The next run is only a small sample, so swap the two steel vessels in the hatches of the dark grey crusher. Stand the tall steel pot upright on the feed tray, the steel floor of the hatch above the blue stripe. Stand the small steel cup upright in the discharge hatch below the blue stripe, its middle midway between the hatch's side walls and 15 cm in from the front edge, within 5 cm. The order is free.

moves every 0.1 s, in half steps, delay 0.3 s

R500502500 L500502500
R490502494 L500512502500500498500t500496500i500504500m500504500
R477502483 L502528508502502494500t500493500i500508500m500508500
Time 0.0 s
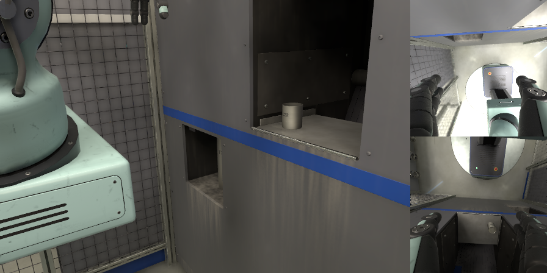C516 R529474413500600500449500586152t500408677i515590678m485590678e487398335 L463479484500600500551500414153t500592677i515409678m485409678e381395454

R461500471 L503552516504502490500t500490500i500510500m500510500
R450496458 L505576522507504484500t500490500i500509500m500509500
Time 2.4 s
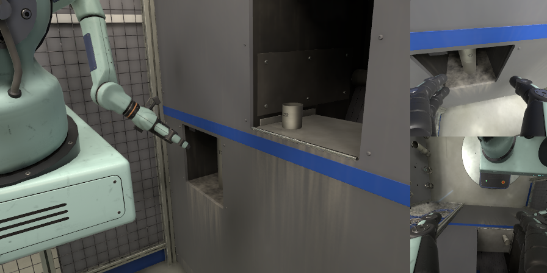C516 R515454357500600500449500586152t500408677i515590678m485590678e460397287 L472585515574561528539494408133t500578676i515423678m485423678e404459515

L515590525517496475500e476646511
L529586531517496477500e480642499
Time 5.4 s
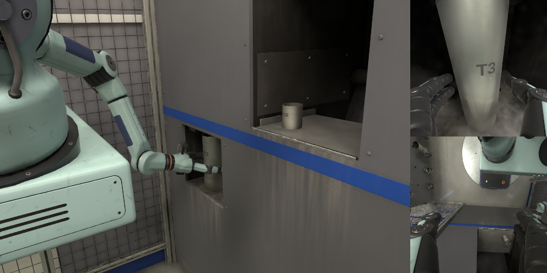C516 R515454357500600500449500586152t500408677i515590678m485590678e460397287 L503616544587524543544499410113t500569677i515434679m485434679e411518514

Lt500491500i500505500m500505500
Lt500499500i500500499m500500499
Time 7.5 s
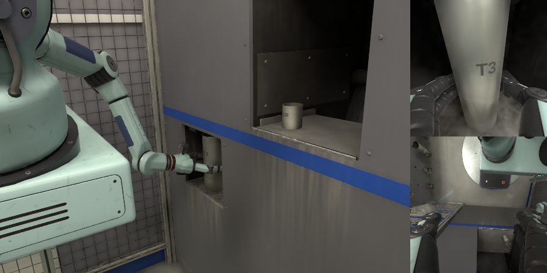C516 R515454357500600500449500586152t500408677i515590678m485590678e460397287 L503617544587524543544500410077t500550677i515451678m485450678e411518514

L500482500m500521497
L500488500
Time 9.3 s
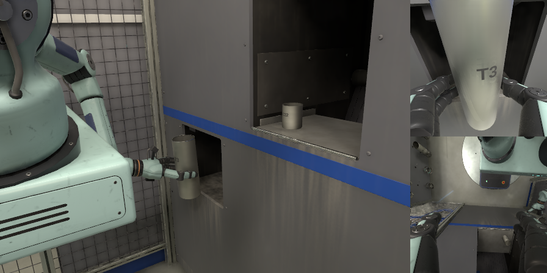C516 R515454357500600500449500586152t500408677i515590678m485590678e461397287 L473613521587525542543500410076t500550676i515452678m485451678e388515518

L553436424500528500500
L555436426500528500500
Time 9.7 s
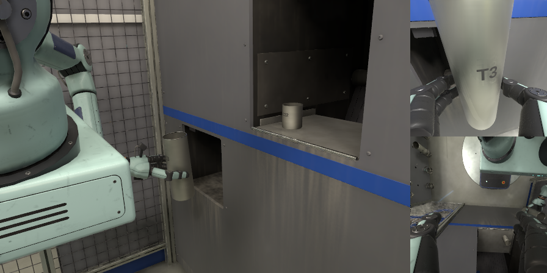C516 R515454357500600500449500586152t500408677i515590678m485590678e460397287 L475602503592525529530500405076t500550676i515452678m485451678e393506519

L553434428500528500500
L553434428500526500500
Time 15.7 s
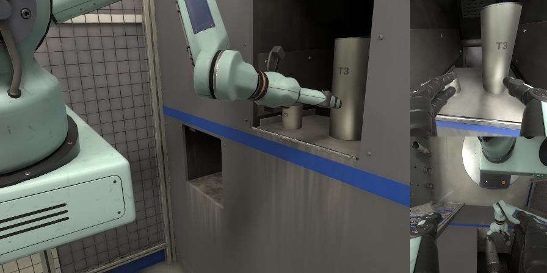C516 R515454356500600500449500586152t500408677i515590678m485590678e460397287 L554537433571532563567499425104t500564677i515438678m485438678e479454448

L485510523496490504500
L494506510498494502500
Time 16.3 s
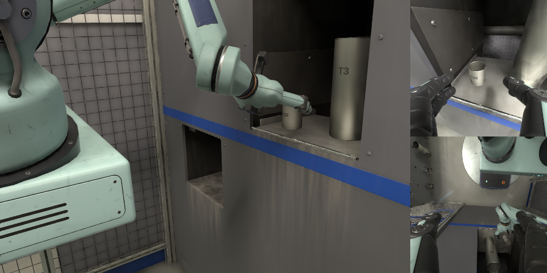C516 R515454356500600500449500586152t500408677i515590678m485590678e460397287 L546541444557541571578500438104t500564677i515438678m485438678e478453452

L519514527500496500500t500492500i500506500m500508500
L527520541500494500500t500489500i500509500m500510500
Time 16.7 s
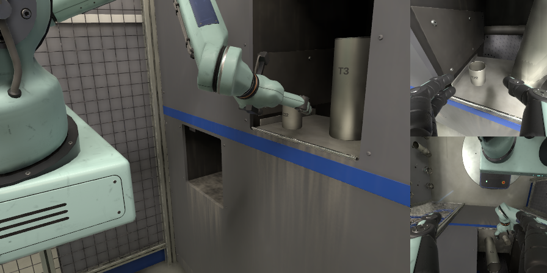C516 R515454356500600500449500586152t500408677i515590678m485590678e460397287 L547542445556541572579500438101t500562677i515439678m485439678e478455453

L532524547500494500500t500496500i500505500m500505500e499528524
L527522539500494500500t500502500i500505500m500504500
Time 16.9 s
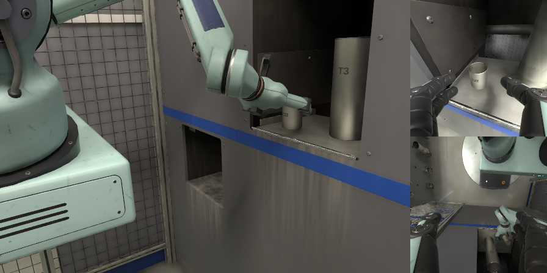C516 R515454356500600500449500586152t500408677i515590678m485590678e460397287 L550544450555541573580500440088t500555677i515444678m485446678e478458455

L521516529t500496499i500510499m500509499
L511510514t500498500i500502500m500501500
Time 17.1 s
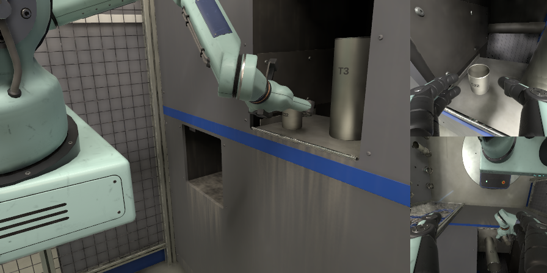C516 R515454356500600500449500586152t500408677i515590678m485590678e460397287 L554547455552541575582500442080t500552677i515448678m485450678e479461457

Lt500494500i500502500m500502500
Lt500500501i500497500m500496500
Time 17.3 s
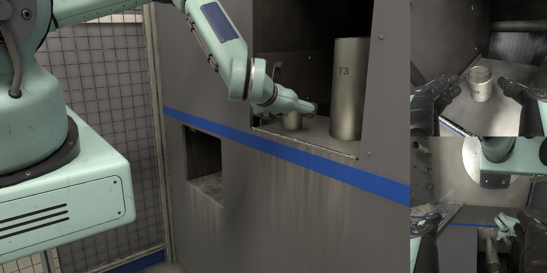C516 R515454356500600500449500586152t500408677i515590678m485590678e460397287 L556548459551541576583500444078t500552677i515452678m485452678e479464458

Lt500501500m500497500
hold
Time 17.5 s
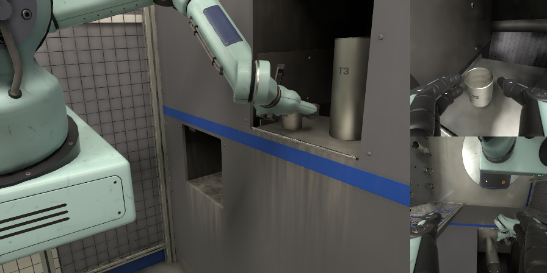C516 R515454356500600500449500586152t500408677i515590678m485590678e460397287 L557549460551541576583500444072t500548677i515454678m485455678e479464459

Lt500496500i500504500m500505501
Lt500491500i500509500m500509501
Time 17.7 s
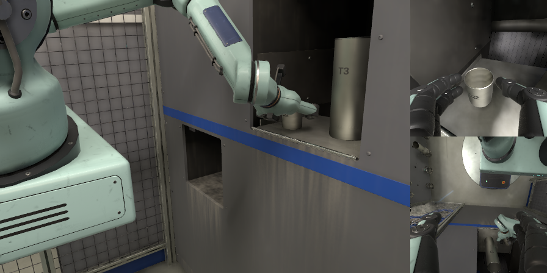C516 R515454356500600500449500586152t500408677i515590678m485590678e460397287 L557549460551541576583500444074t500549677i515453678m485452678e479464459

Lt500489500i500511500m500512500
Lt500488500i500512500m500512500
L500502500500498500500t500497500i500502500m500502500
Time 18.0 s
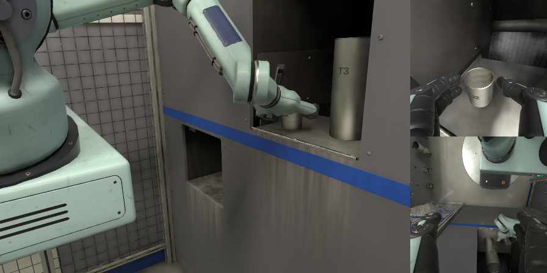C516 R515454356500600500449500586152t500408677i515590678m485590678e460397287 L557549460551541576583500444070t500547677i515455678m485455678e479464459

Lt500494498i500504499m500504499
Lt500490497i500506498m500507498
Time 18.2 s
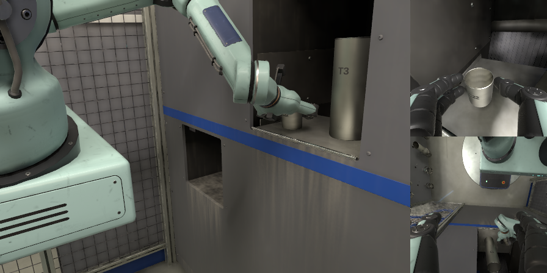C516 R515454356500600500449500586152t500408677i515590678m485590678e460397287 L557549460551541576583500444053t500538677i515463678m485464678e479464459

Lt500487497i500509498m500510498
L498498500t500490498
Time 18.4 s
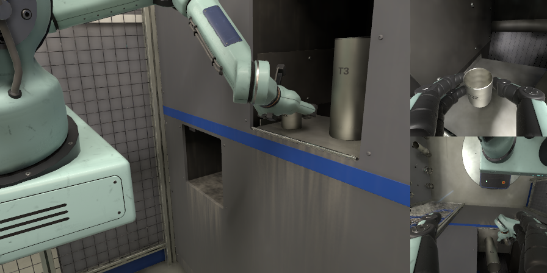C516 R515454356500600500449500586152t500408677i515590678m485590678e460397287 L557549460550541576583500445050t500537677i515465678m485464678e479464458

L500492500t500488497i500509498m500512497
L500486500
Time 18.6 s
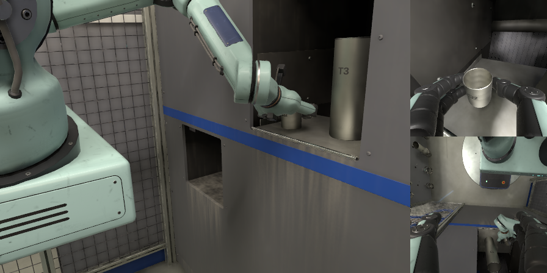C516 R515454356500600500449500586152t500408677i515590678m485590678e460397287 L557549460550541576583500445047t500535676i515467677m485465678e479464458

L500486500t500488497
L500490500i500509499m500512498
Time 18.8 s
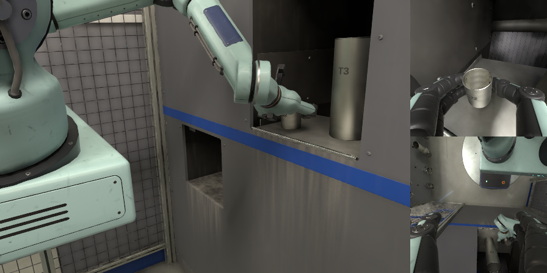C516 R515454356500600500449500586152t500408677i515590678m485590678e460397287 L557548460550541576583500445046t500534676i515467677m485465678e479463458

hold
hold
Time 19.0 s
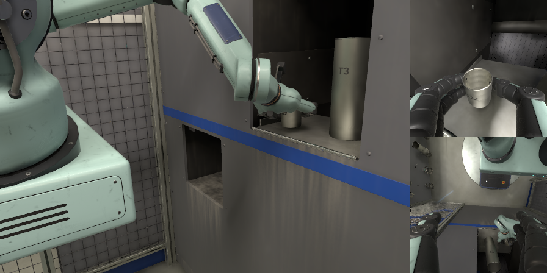C516 R515454356500600500449500586152t500408677i515590678m485590678e460397287 L557547460550541576583500445045t500534676i515467677m485465678e478462459

hold
L491494486
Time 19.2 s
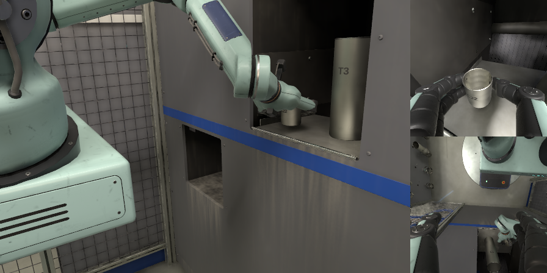C516 R515454356500600500449500586152t500408677i515590678m485590678e460397287 L557546460550541576583500445045t500534676i515468677m485465678e478462459

L481486471e496478492
L462478453500504500500e495466486
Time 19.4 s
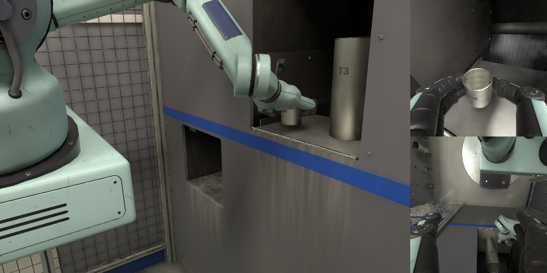C516 R515454356500600500449500586152t500408677i515590678m485590678e460397287 L557546460550541576583500445045t500534676i515468678m485465678e478462459

L442478444500508500500t500489498m500513497e489452484
L422484449500516500500t500494500m500509499e482446491
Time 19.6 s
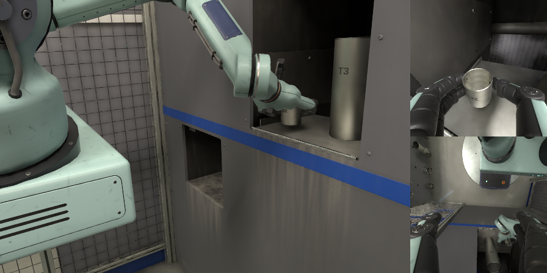C516 R515454357500600500449500586152t500408677i515590678m485590678e460397287 L556545458550541576583500445045t500534676i515468678m485465678e478460457

L407494461500524500500t500509503i500494502m500494502e474446507
L397502472500528500500t500511503i500493502m500491502e473458513
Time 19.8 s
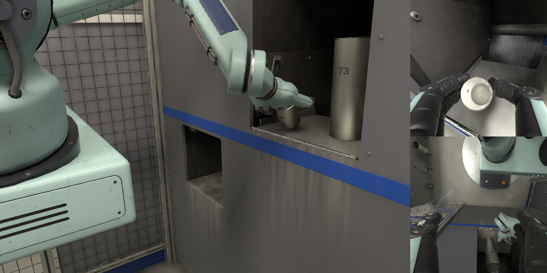C516 R515454356500600500449500586152t500408677i515590678m485590678e460397287 L552543453552541575582500443029t500525674i515475676m485473677e477456456

L413510483500522500500e479472515
L454508492500512500500
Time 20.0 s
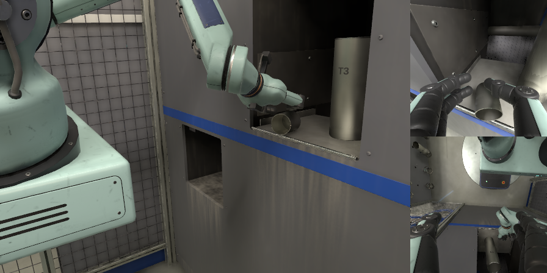C516 R515454356500600500449500586152t500408677i515590678m485590678e460397287 L543541448558541571578500437024t500522674i515476676m485477676e475450456

L488506498
Li500499500
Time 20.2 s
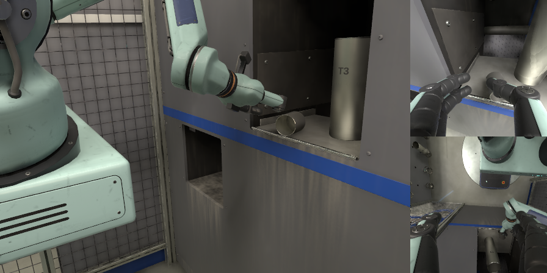C516 R515454356500600500449500586152t500408677i515590678m485590678e460397287 L532541445565541564571499429038t500531676i515471678m485470678e473448458

hold
L500502500500500500500
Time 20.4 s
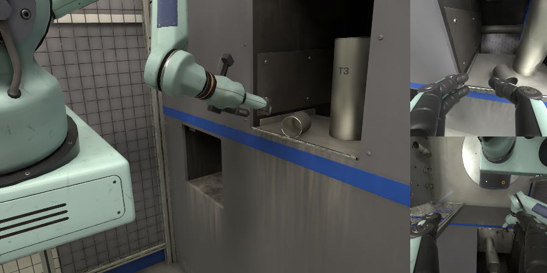C516 R515454356500600500449500586152t500408677i515590678m485590678e460397287 L529541444567540562568499427042t500533677i515469678m485469678e472447458

L500502500
hold
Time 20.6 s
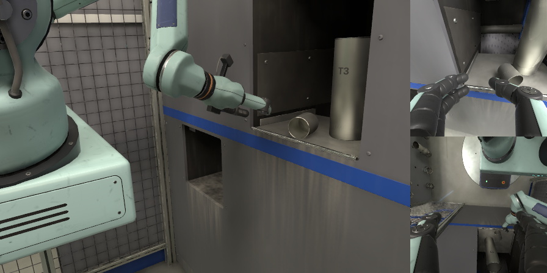C516 R515454356500600500449500586152t500408677i515590678m485590678e460397287 L529541444567540562568499427042t500533677i515469678m485468678e473447458

hold
hold
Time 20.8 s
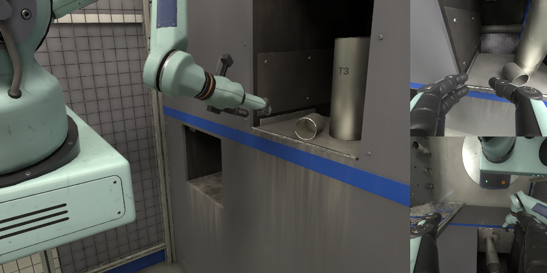C516 R515454356500600500449500586152t500408677i515590678m485590678e460397287 L529541444567540562568499427042t500533677i515469678m485468678e472447458

hold
hold
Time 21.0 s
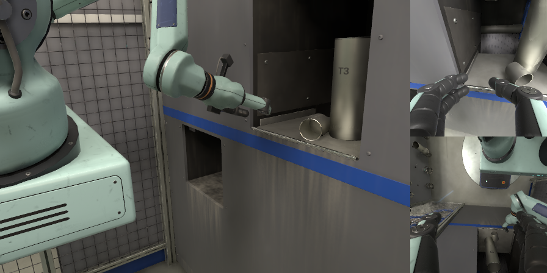C516 R515454356500600500449500586152t500408677i515590678m485590678e460397287 L529541444567540562568499427042t500533677i515469678m485468678e472447458

hold
L508500496498498504500t500504500i500496500m500496500
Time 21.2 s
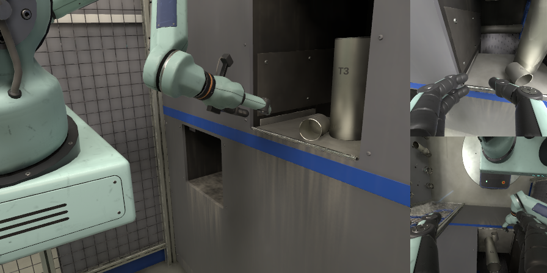C516 R515454356500600500449500586152t500408677i515590678m485590678e460397287 L529541444567540562568499427042t500533677i515469678m485468678e472447458

L516500491494498508500t500507500i500493500m500493500
L529496483488496512500t500510500i500490500m500490500
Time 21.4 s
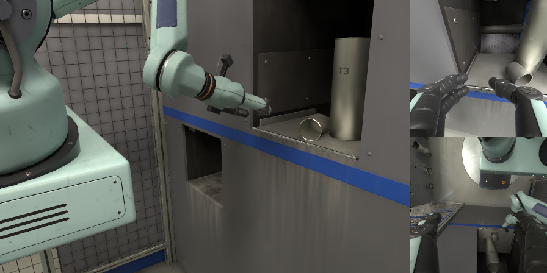C516 R515454356500600500449500586152t500408677i515590678m485590678e460397287 L529541444567540562568499427042t500533677i515469678m485468678e472447458

L539496477483494517500t500511500i500489500m500489500
L549492474479494521500t500509500i500491500m500491500e487498522
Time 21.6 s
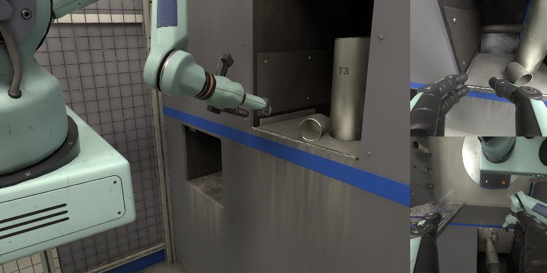C516 R515454356500600500449500586152t500408677i515590678m485590678e460397287 L530541443566542562569500428046t500535677i515467678m485467678e472447459

L553492470475494523500e489502524
L557490470473494523500e493504516
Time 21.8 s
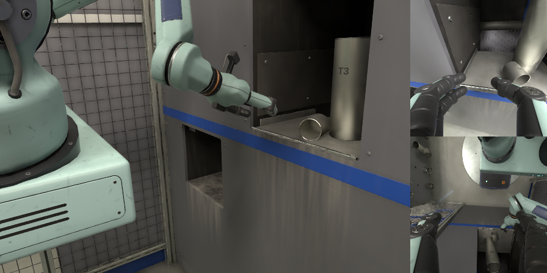C516 R515454356500600500449500586152t500408677i515590678m485590678e460397287 L535541441561550561571500429061t500543677i515459678m485459678e471446460

L557490468473494521500e502512508
L557492468475494521500
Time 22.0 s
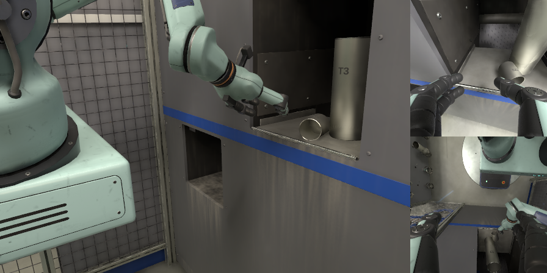C516 R515454356500600500449500586152t500408677i515590678m485590678e460397287 L540540438555560558573500431071t500547677i515455678m485454678e470447462

L555494470475494521500
L549494474477496519500
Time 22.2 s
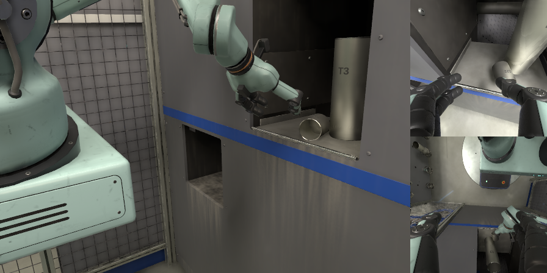C516 R515454356500600500449500586152t500408677i515590678m485590678e460397287 L546539434548570553575500433072t500548677i515454678m485454678e471448462

L541496477479496515500
L531496483484496509500
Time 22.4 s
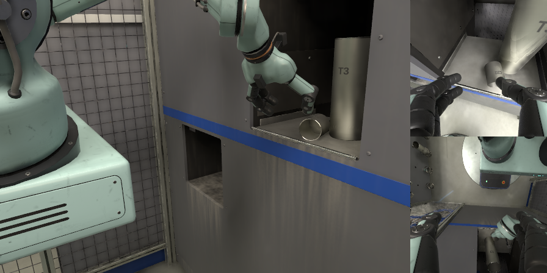C516 R515454356500600500449500586152t500408677i515590678m485590678e460397287 L550538431542576550576500435072t500548677i515454678m485454678e473451461

L520498489490498506500
L508500496496500504500
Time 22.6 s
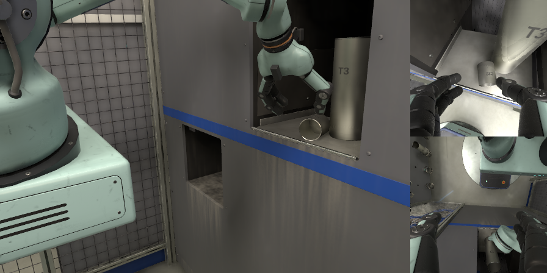C516 R515454356500600500449500586152t500408677i515590678m485590678e460397287 L555538429536582544577501436072t500548677i515454678m485454678e474453460

L502502500e500504504
hold
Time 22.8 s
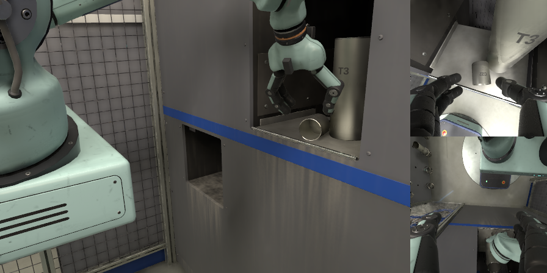C516 R515454356500600500449500586152t500408677i515590678m485590678e460397287 L558537427532586540578500437072t500548677i515454678m485454678e475454459

hold
hold
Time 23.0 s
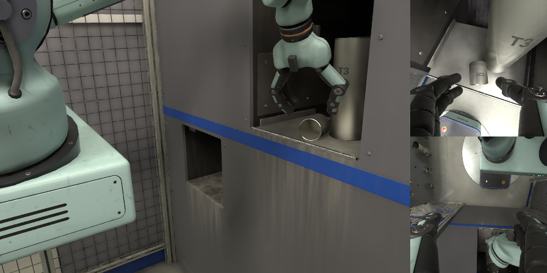C516 R515454356500600500449500586152t500408677i515590678m485590678e460397287 L559537426531587539578501437072t500548677i515454678m485454678e476455459

L502512504t500499500i500501500
L506524508t500496500i500503500m500503500
